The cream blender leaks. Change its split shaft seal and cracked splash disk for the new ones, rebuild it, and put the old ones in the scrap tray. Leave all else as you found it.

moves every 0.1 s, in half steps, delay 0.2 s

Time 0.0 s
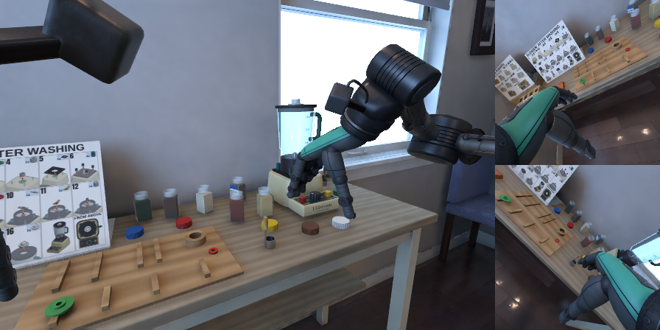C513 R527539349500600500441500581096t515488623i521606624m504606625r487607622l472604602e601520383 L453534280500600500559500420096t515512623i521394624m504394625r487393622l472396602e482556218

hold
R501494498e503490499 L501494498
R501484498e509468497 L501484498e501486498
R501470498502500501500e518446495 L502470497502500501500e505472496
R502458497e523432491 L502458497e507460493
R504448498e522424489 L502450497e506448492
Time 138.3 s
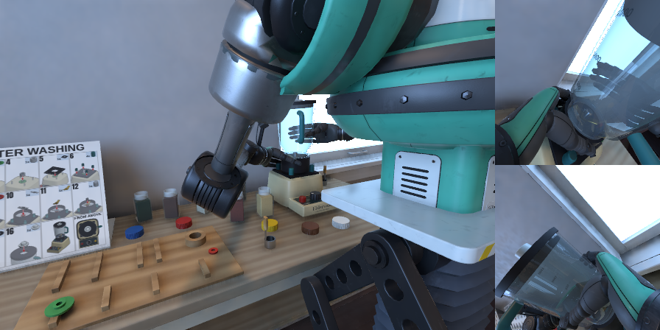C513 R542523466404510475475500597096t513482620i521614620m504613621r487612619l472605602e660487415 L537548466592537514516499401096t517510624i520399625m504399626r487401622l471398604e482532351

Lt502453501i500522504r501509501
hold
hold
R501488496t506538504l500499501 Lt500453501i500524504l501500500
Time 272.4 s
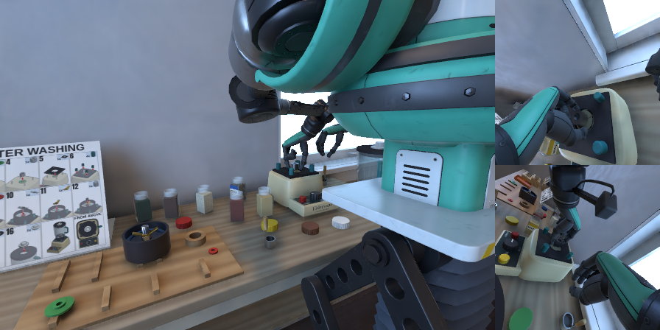C513 R573546486474596502404474506010t515535624i521559625m504560625r488560622l473562609e633452429 L539554466500600499580500440022t515479624i515427625m507456572r490460562l478461556e502495388

Lm500500501r500500502l500500502
Lr500500502
Lr500500502l501500502
hold
Lr500500501
hold
Lm500500501
hold
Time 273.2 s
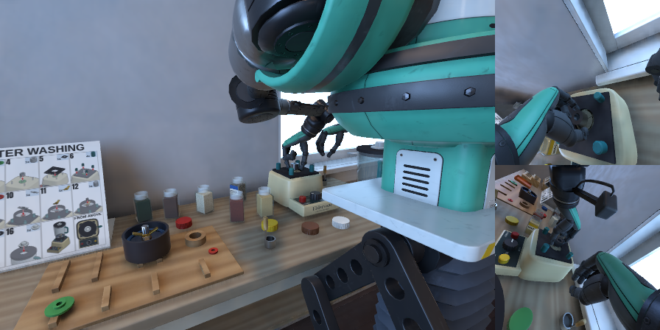C513 R573546486474596502404474506010t515535624i521559625m504560625r488560622l473562609e633452429 L539554466500600499580500440022t515479624i515427625m507457574r490460566l479461559e502495388

hold
L500500500500506500500
L500500500500528500500
L500500500500552500500
L498498499498564499500
L498498499499566497500
L498498499499566497500
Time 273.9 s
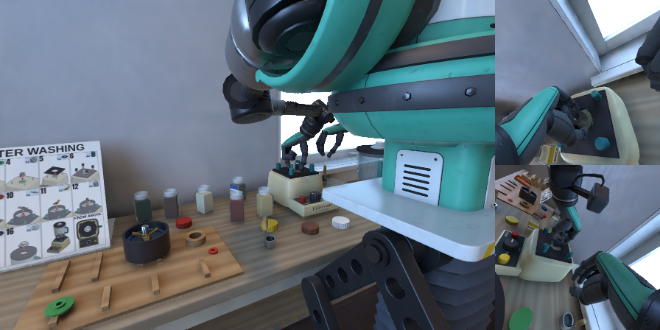C513 R573546486474596502404474506010t515535624i521559625m504560625r488560622l473562609e633452429 L539554466499600499563500422022t515479624i515427625m507457574r490460566l479461559e493495386

L500500500501566498500
L500498500501566498500
L500498500501566498500
L500498500498566499500
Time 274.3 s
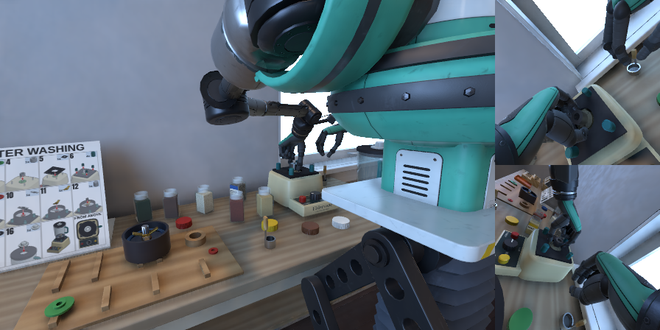C513 R573546486474596502404474506010t515535624i521559625m504560625r488560622l473562609e633452429 L539554466499600499522499402022t515479624i515427625m507457574r490460566l479461559e482495382

L500500500498564499500
L500498500499564497500
L499498502501562498500
L499498502501558498500
